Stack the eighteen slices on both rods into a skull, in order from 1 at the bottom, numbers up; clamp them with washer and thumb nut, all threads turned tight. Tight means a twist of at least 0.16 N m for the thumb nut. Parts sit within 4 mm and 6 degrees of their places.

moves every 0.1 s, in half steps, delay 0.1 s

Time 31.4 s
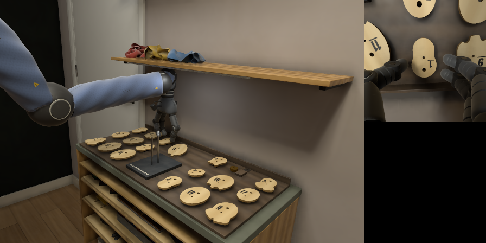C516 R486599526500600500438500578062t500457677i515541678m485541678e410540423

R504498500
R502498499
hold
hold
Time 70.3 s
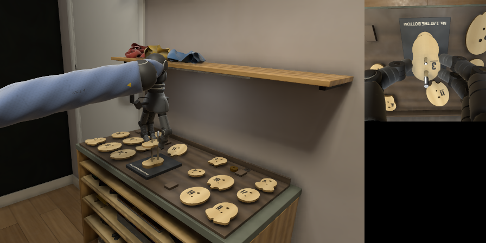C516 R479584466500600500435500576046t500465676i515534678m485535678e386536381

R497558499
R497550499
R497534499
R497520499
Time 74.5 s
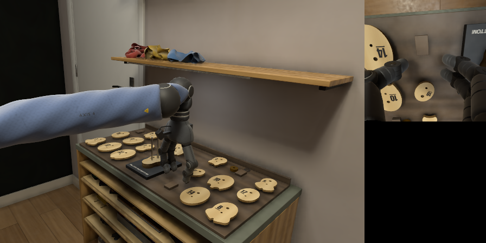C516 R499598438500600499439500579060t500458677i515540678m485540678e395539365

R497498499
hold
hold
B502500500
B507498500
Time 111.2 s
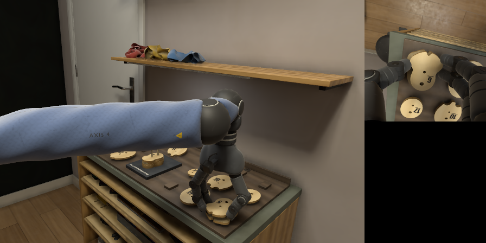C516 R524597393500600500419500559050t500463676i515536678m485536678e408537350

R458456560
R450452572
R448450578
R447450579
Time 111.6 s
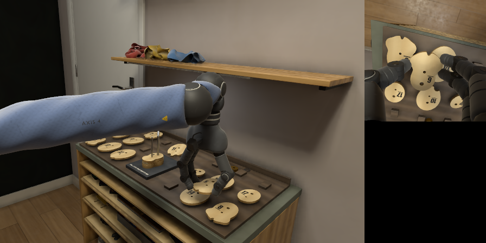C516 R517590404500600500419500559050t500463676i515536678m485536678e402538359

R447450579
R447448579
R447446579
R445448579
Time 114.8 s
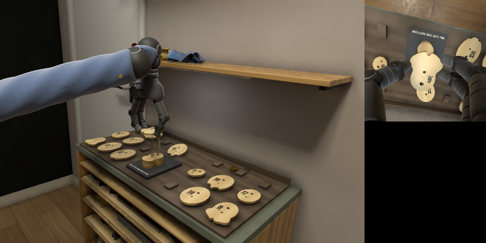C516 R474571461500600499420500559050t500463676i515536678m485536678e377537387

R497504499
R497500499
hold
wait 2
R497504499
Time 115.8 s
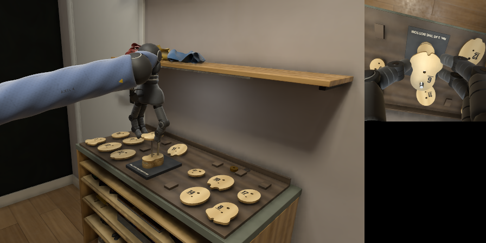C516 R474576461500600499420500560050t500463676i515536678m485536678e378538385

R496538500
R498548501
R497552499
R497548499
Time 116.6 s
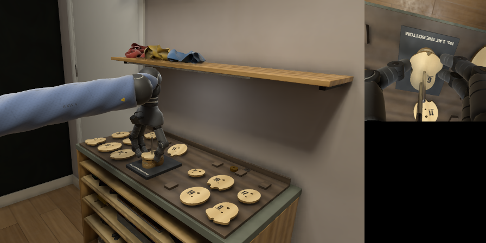C516 R474594461499600499420500560050t500463676i515536678m485536678e381541378

R497498499
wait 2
Rt500507498i500494499m500495499
Rt500499500i500499500m500499500
Rt500498500i500502500m500501500
Rt500498500i500503500m500503500
Rt500497500i500504500m500504500
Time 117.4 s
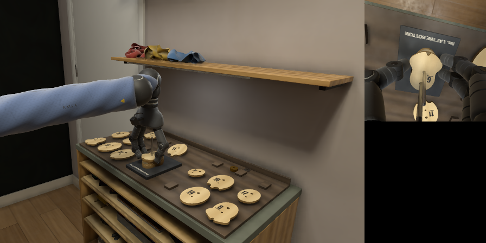C516 R474595461500600499420500560054t500460677i515537678m485537678e381541377

Rt500493500i500508500m500509500
Rt500491500i500509500m500509500
Rt500493500
hold
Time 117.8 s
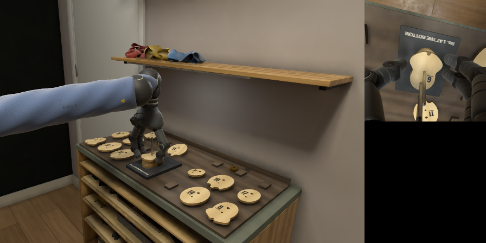C516 R474595461500600499420500560066t500455677i515543678m485544678e381541377

Rt500499500
R497486499
R497470499
R497446499
R496424500
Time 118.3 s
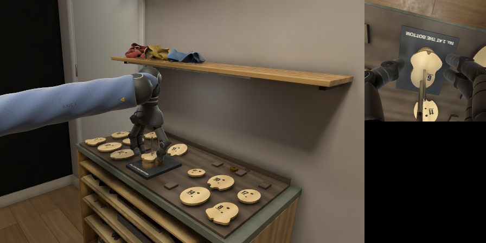C516 R474592461500600500420500559073t500451676i515547678m485547678e381541378

R496412502
R496412500
R494424501
R488438508
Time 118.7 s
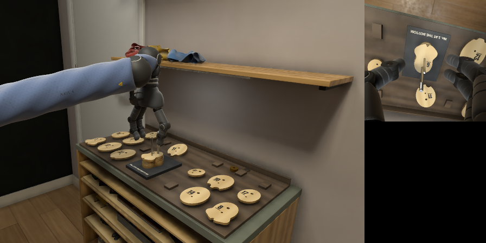C516 R474576461500600500420500559073t500451676i515547678m485547678e378538385

R476460520
R458482538
R440496555
R427504566500498500500
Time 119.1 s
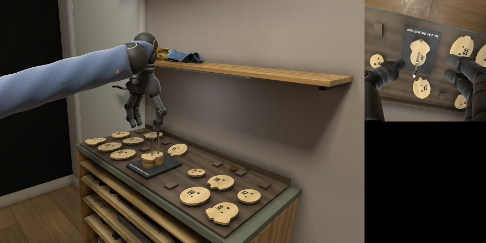C516 R469567466500600500420500559073t500451676i515547678m485547678e375536390

R420510569
R416516566
R417524562502498499500
R417534557
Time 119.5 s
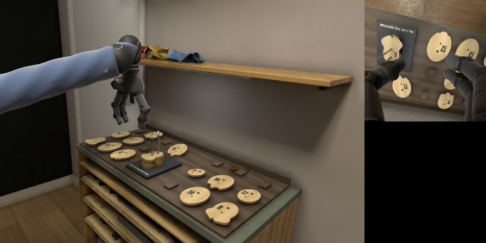C516 R453570480500600499419500559073t500451676i515547678m485547678e369537393

R415538554501498502500
R415540554501498502500
R415540554503498501500
R416540551503496501500
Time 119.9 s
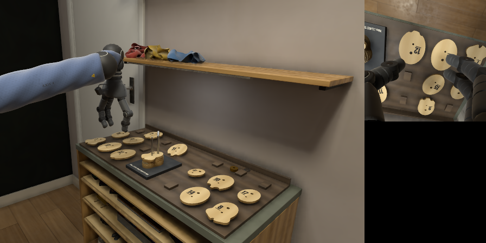C516 R436578492500600499418501558073t500451676i515547678m485547678e363538393

R416540551
R416538551502498499500
R421536549502498499500
R430534544
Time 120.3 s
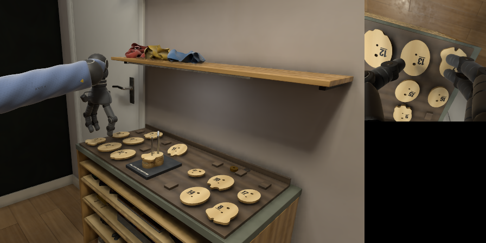C516 R418588504501600499417501556073t500451676i515547678m485547678e359539394

R442530536503498501500
R455526526
R470522516
R484518508
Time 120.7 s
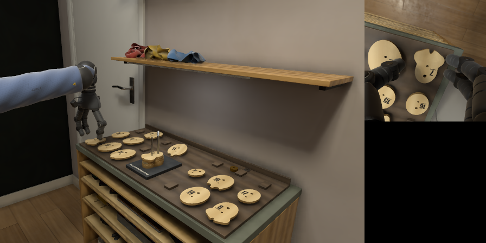C516 R406595512501600499417501555073t500451676i515547678m485547678e357539395

R494512501
hold
hold
R498496501500498500500
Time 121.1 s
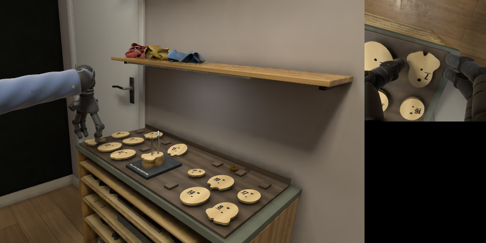C516 R404598513500600500417500555073t500451676i515547678m485547678e357539395

hold
hold
R503502501
R509508505500502500500
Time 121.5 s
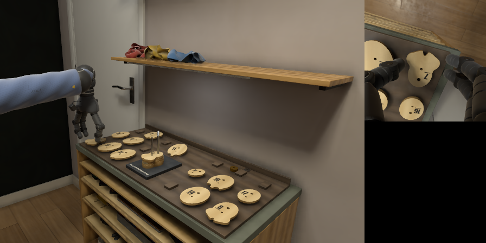C516 R404598513500600500416500554073t500451676i515547678m485547678e358538395

R506512504
R501514502
R498512501
R497508499
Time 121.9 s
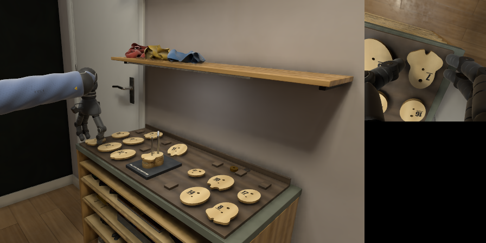C516 R405601514500600500417500555073t500451676i515547678m485547678e360538396

hold
R497500499
hold
hold
Rt500504500i500496500m500496500
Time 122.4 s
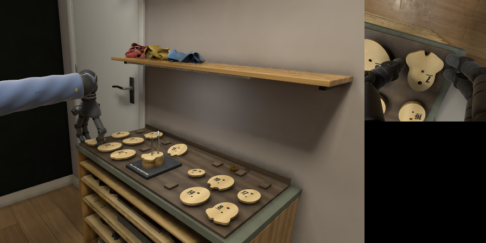C516 R405603514500600500417500555073t500451676i515547678m485547678e360538396

Rt500505500i500495500m500495500
Rt500505500i500495500
Rt500505500i500495500m500495500
Rt500505500i500495500m500495500
Rt500505500i500495500m500495500
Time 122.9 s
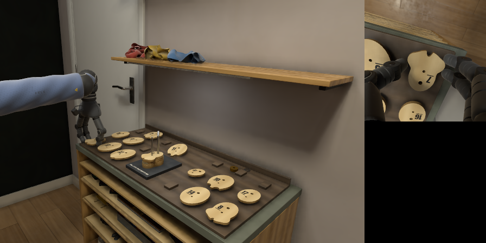C516 R405603514500600500417500555063t500456677i515542678m485542678e360538396

Rt500502500i500498500m500499500
Rt500508499i500495499m500495499
Rt500513497i500491498m500491498
Rt500515497i500489498m500489498
Rt500515497i500488498m500488498
R497492499
R497478499
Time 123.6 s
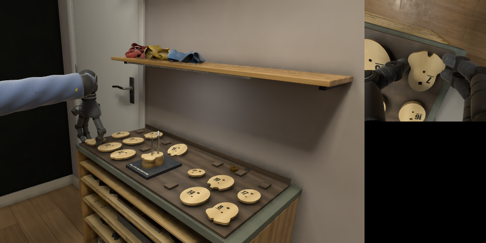C516 R406603514500600500417500555058t500459676i515540678m485540678e360538396

R500462496
R514448487
R531442476500500500500
R554444461
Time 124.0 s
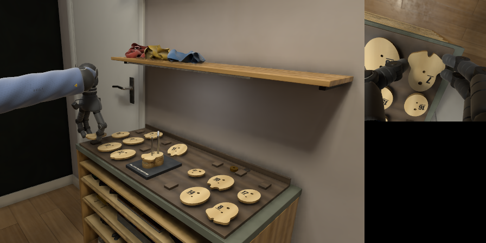C516 R408595512500600500417500555058t500459676i515540678m485540678e358538396

R573448448
R583452441
R583452441
R582452439497498499500
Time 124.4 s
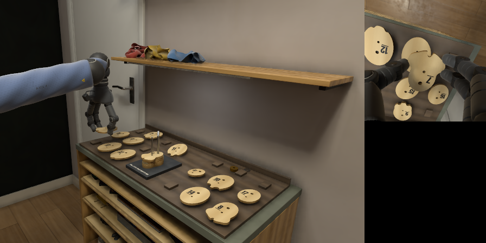C516 R422585503500600501417499555058t500459676i515540678m485540678e359539394

R583450441
R583450441
R583452441499498498500
R582456439
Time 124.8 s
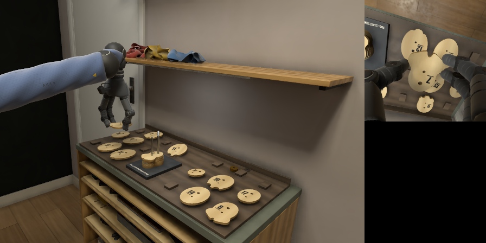C516 R442575489499600501416499554058t500459676i515540678m485540678e363538394

R579462438
R576470437
R571480435497498499500e539488494
R565488436
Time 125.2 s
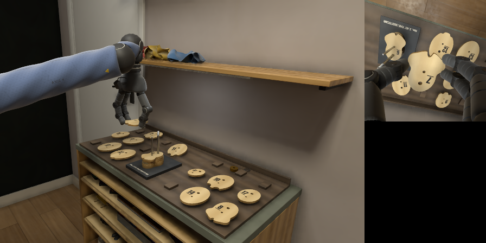C516 R457568477500600501416499554058t500459676i515540678m485540678e369536393

R560494440
R548498448
R538500460
R521504474
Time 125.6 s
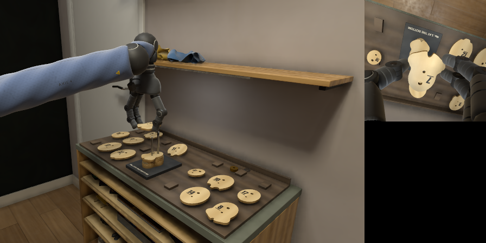C516 R470568464499600500415499553058t500459676i515540678m485540678e375535391

R507508488
R498508496
hold
hold
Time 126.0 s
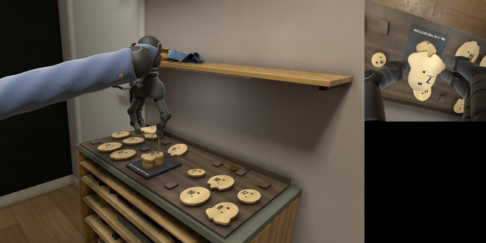C516 R474570461500600500415500553058t500459676i515540678m485540678e377536389

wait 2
R498496501500498500500
R498500501
R498504501
R497506499
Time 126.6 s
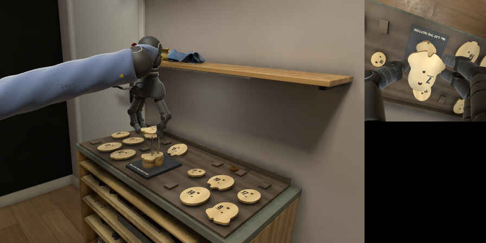C516 R474570461500600500415500552058t500459676i515540678m485540678e377536389

R497506499
hold
R497500499
R497498499
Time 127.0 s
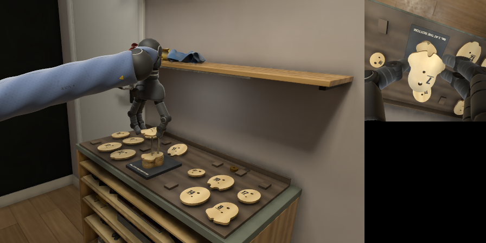C516 R474572461500600500415500552058t500459676i515540678m485540678e377536388

hold
hold
R497492499
R497488499
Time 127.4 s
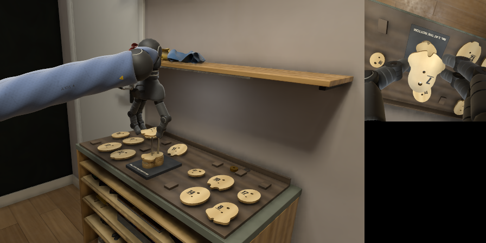C516 R474572461500600500415500552058t500459676i515540678m485540678e377536388

R497486499
R497488499
hold
hold
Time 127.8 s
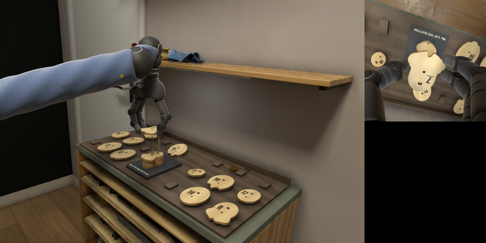C516 R474570461500600500415500552058t500459676i515540678m485540678e377536389

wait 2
R498496501
R498498501
R497502499
R497504499
R497506499
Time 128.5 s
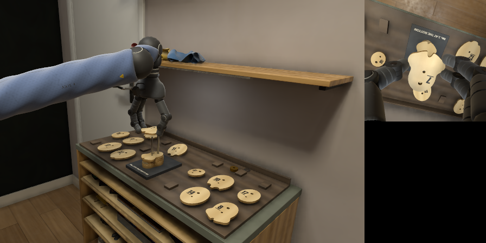C516 R474570461500600500415500552058t500459676i515540678m485540678e377536389

R496504500
hold
hold
R497498499
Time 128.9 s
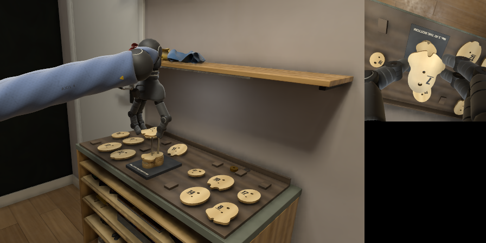C516 R474572461500600500415500552058t500459676i515539678m485540678e378536388

hold
R497494499
R497486499
R497484499
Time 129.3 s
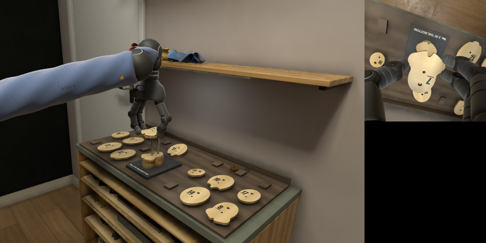C516 R474572461500600500415500552058t500459676i515539678m485540678e378536388

hold
hold
hold
R496496497
R494496496
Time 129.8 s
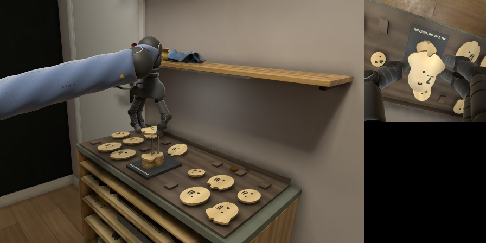C516 R474570461500600500415500552058t500459676i515539678m485540678e377536389

hold
R495496498
hold
R497502499
R497506499
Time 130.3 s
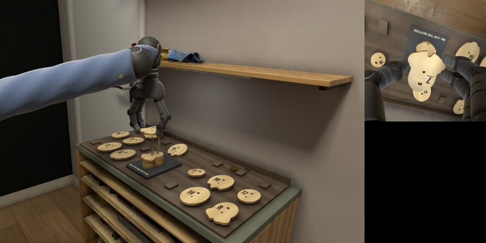C516 R474570461500600500415500552058t500459676i515539678m485540678e377536389

R497506499
R497502499
hold
hold
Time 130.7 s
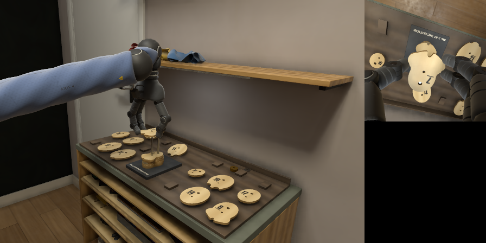C516 R474572461500600500415500552058t500459676i515539678m485540678e377537388

hold
R497506499
R497514499
R497516499
R497516499
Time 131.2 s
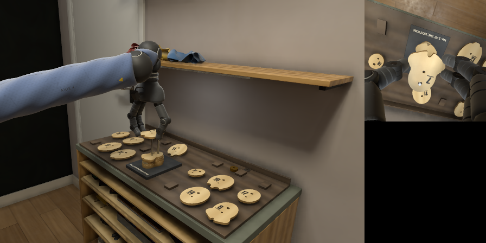C516 R474573461500600500415500552058t500459676i515539678m485540678e377537387

R496526500502500499500
R496536500
R497544499
R497548499
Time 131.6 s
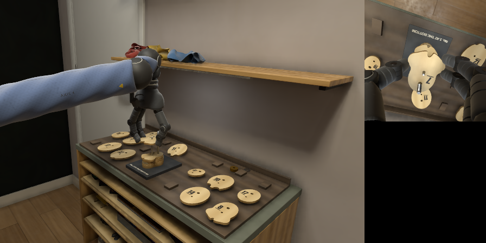C516 R474580461500600500415500552058t500459676i515539678m485540678e378539384

R497546499
R497538499
R497526499
R496516500
